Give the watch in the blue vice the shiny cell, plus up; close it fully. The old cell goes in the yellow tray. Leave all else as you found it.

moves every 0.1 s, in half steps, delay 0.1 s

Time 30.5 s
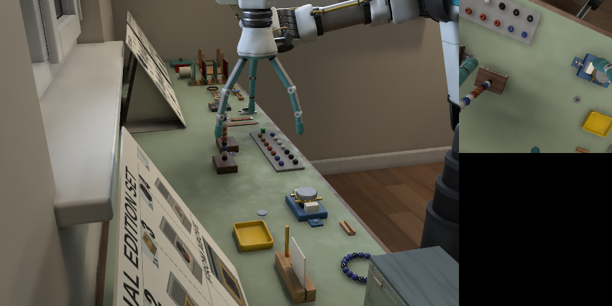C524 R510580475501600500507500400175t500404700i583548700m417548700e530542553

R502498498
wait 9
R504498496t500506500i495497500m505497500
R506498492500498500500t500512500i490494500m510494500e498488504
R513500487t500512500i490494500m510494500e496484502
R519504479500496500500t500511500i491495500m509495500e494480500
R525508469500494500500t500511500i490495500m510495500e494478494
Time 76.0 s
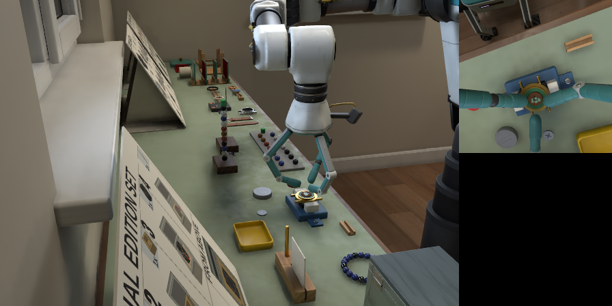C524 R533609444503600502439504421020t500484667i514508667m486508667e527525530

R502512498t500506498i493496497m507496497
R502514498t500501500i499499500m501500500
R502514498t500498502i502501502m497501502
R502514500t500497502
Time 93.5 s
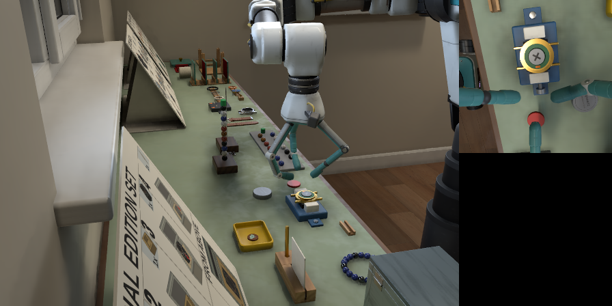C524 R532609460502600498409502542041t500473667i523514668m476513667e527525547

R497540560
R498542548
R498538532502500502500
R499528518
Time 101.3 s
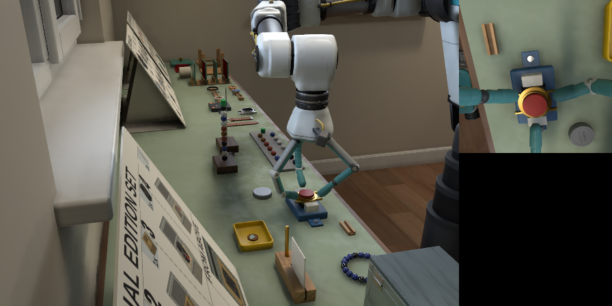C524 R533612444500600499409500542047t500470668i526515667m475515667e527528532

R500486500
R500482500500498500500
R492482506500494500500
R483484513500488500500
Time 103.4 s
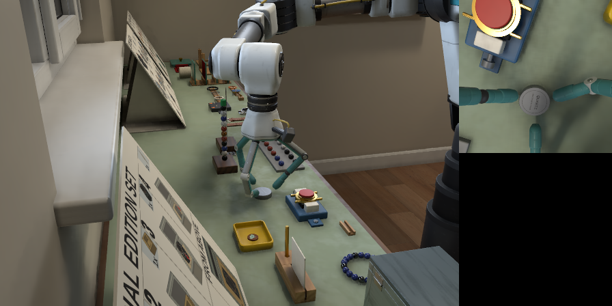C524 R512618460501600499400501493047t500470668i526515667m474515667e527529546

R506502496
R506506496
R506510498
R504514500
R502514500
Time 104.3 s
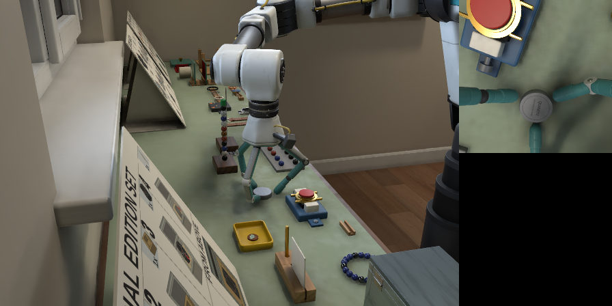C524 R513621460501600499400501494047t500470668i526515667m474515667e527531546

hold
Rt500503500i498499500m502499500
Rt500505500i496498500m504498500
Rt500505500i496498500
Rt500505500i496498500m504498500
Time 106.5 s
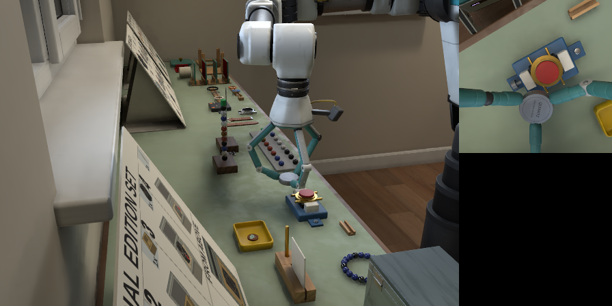C524 R528608448501600500437500422036t500477667i522513667m479513666e526524536

R533502472500448500500
R521506481500468500500
R510508490
R504508494
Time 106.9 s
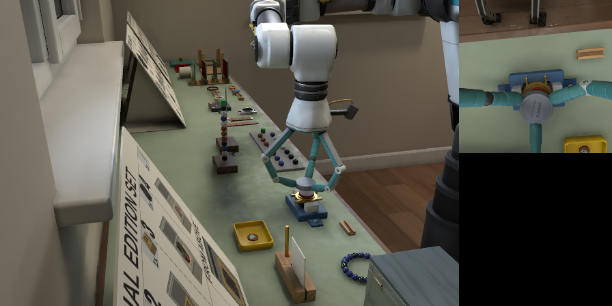C524 R533609444501600500463500407036t500477667i522513667m479513666e527525532

R502506498
hold
hold
hold
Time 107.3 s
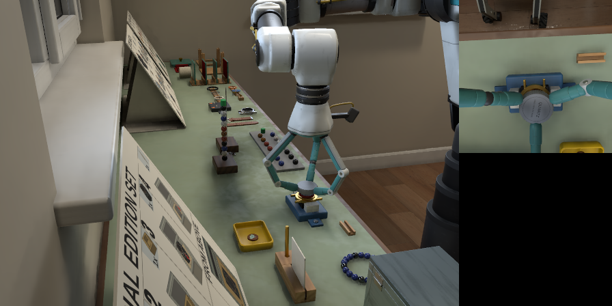C524 R534610444501600500464500407036t500477667i522513667m479513666e527525532

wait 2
R502500500
R504504500
R504508500
R504510498
R502510498
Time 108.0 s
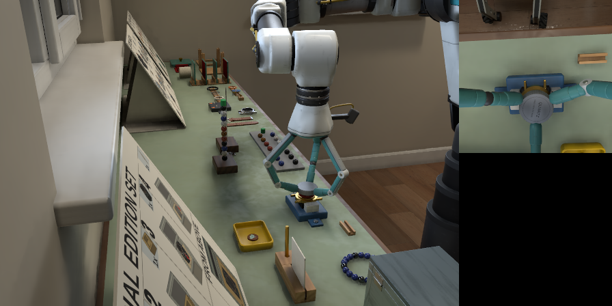C524 R534611444501600500464500407036t500477667i522513667m479513666e527526532

R502512498
R500512498
hold
R502504498
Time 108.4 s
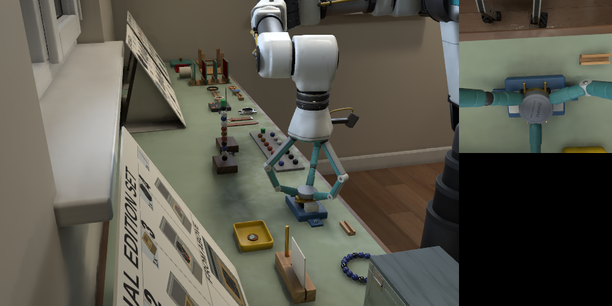C524 R534613444501600500464500407036t500477667i521512667m479512666e527527532

R502498498
hold
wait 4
R502498498500502500500t500508497i489493494m510493495
R502498498500510500500t500513494i484490491m515491492
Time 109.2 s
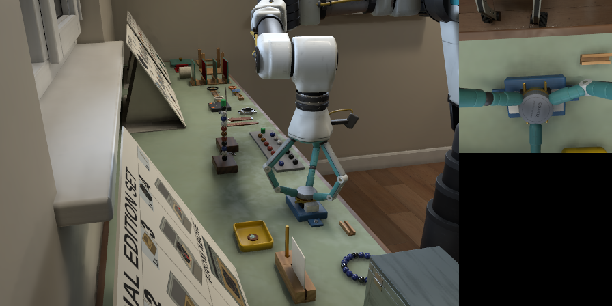C524 R534613444501600500464500407036t500477667i521512667m479512666e527527532

R502498500500534500500m516490491
R502498500502562500500i484490491
R502498500502594500500
R502498500502616500500
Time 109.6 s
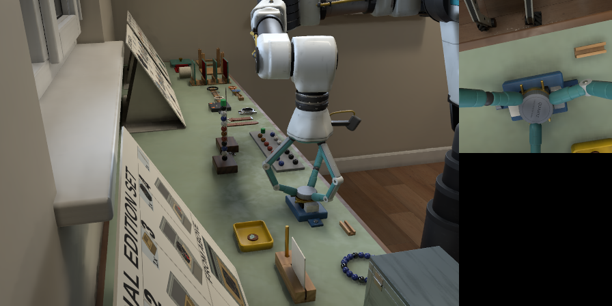C524 R534613444501600500439501420035t500477667i521512666m479512666e527527532

R502498500500632500500
R502498498500638500500
R502498500500642500500
R502498500500642500500
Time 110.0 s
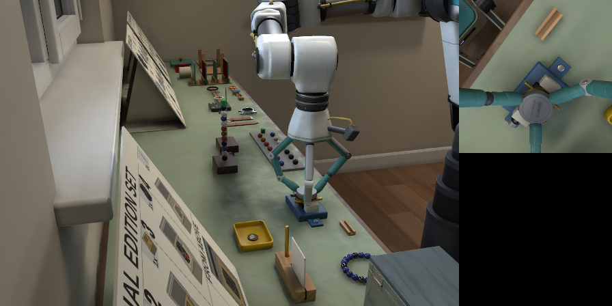C524 R534613444501600499402501483035t500477667i522512666m479512666e527529532

R502498500500642502500
R502498500502642502500
R502498500502642500500
R502498500500642500500
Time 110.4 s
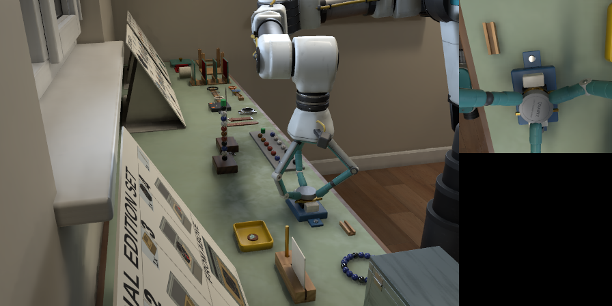C524 R533613444500600499418500558035t500477667i522512666m480512666e527530532

R502498500500642500500
R502498500500642500500
R502498500500642500500
R502498500500642500500
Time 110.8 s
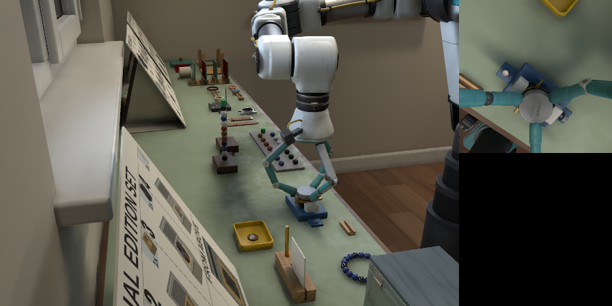C524 R533613444500600500474500597035t500476667i522512666m480512666e527532532

R502498500500642500500
R502498502500642500500
R502498502500642500500
R502498502500640500500
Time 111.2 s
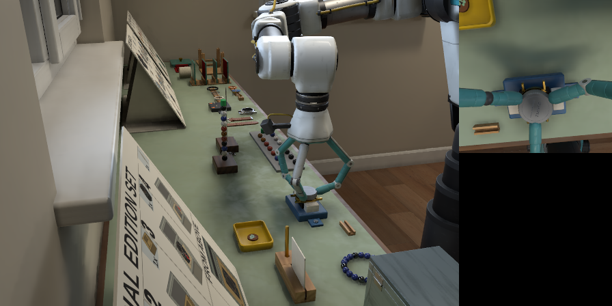C524 R533613444500600500559500581035t500476667i521511666m479511666e528535533

R502498502500640500500
R504498502500642500500
R502498502500642500500
R502498502500642500500
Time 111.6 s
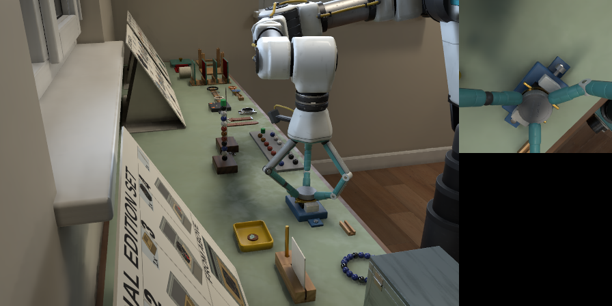C524 R533613444500600500599500516035t500476667i521512666m479511666e528538533

R502498502500642500500
R502498500500642500500
R502498500500642500500
R504498500502638500500
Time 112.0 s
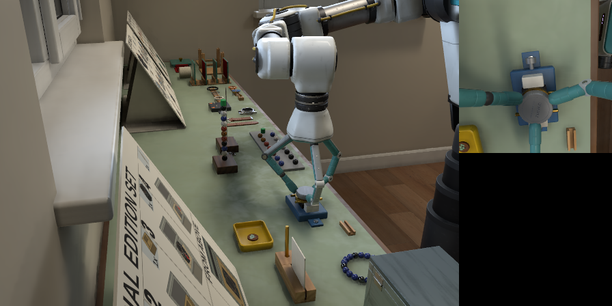C524 R533613444500600501586500449035t500477667i521512666m479512666e529541533

R504496502500626500500
R504496502500606500500
R504496500500570500500
R504496500500538500500
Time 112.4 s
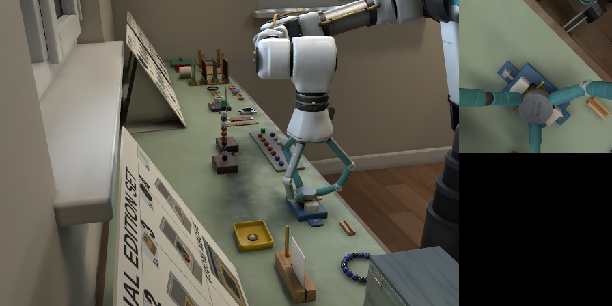C524 R533613444501600500535500406035t500477667i521512666m479512666e530544533

hold
hold
hold
hold
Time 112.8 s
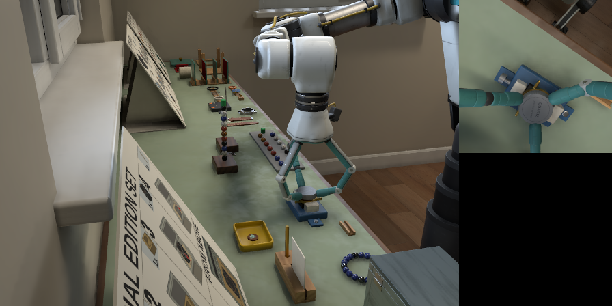C524 R533613444501600500524500403035t500477667i521512666m479512666e530545533

R502498500500500500500
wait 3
R504498500500494502500t500508496i490493495m510494495
R504498500500486502500t500501500i498499500m502499500
R504498498500464502500t500499500i501500500m500500501
R504498498500436500500t500498500i502500500m499501500
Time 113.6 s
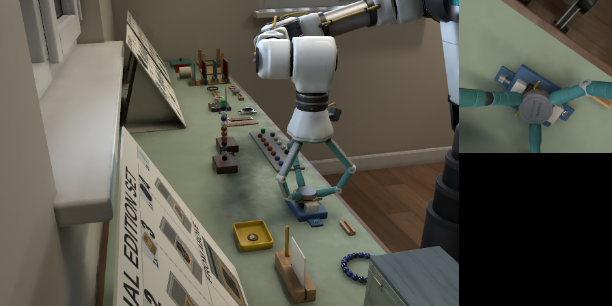C524 R533613445501600500528500404037t500476667i521513667m478512667e530545533

R502498498500404500500t500498500i502500500
R502498496500378500500t500498500i502501500m499501499
R502498496500362500500t500497500i502502500m499502499
R500498496500356500500
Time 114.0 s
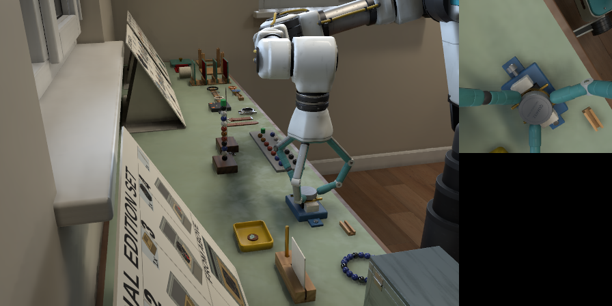C524 R533613445501600501566500425041t500474667i523513667m476513667e530543533

R500498498500354500500m499501500
R500498498500352500500t500499500i501500500m499500501
R500498498500352500500
R502498498500352500500i501500501
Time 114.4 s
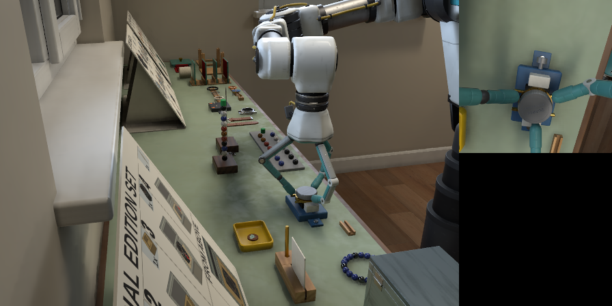C524 R533613444500600501600500506045t500471667i525515667m475515667e528538533

R502500498500352500500
R502498500500352500500
R502496498498352500500
R502498500498352500500
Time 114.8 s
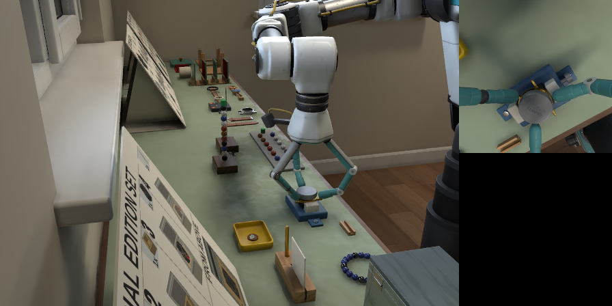C524 R533613444499600501571500570046t500471667i526515668m474515667e528536532

R502498500500352500500
R500498500500352500500
R502498498500352500500
R502498498500352500500
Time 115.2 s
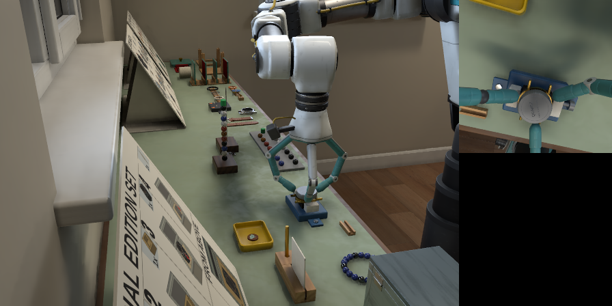C524 R533613444500600500486500599046t500471667i526515668m474515667e527532532

R502498498500352500500
R502498498500352500500
R502500498500352500500
R502498498500356500500
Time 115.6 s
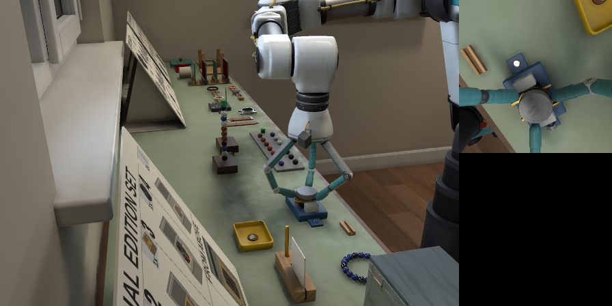C524 R533613444500600500418500557046t500471667i526515668m474515667e527530532

R502498498500370500500
R502498498500392500500
R500498498500428500500
hold
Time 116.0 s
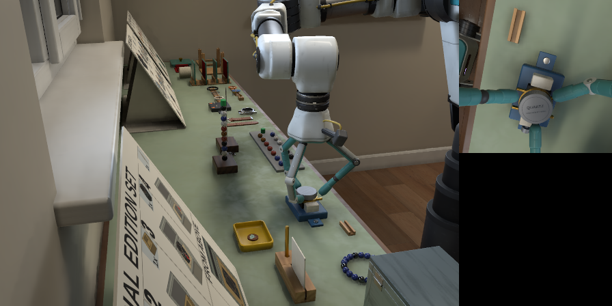C524 R534613444500600499400500497046t500471667i526515668m474515667e527529532

hold
hold
hold
hold
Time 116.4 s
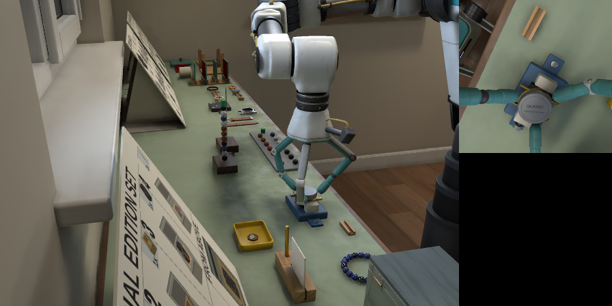C524 R533613444500600499402500480046t500471667i526515668m474515667e527529532

R502498500500504500500t500504501i495497500m504498501
R502498500500510500500
R502498500500534500500t500505500m504498500
R502498500500560500500t500501499i499500499m501500499
R502500500500592500500t500505497i494497497m506496497
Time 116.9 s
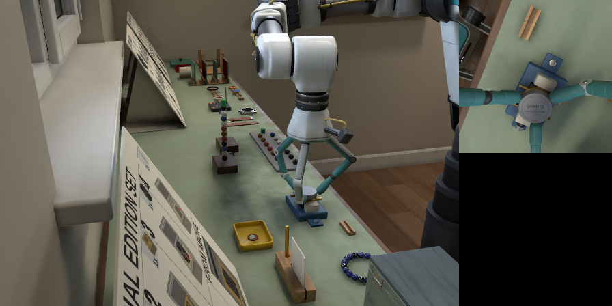C524 R533613444501600499400500495038t500474668i522512668m478513668e527529532

R502500500500614500500t500510495i488494494m511493494
R502498500500628500500t500513493i484491492m515491492
R504498500500634500500t500513493i484491491m514491492
R504498500500636500500t500514493i483491491m515490492
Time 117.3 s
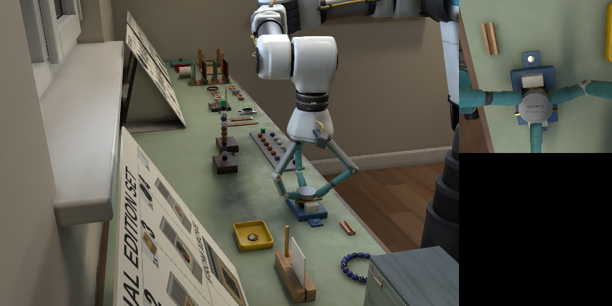C524 R533613444500600499413501550035t500476666i521512667m480513667e527530532

R504498500500636500500
R502498500500636500500
R502498500500634500500
R502498500500636500500
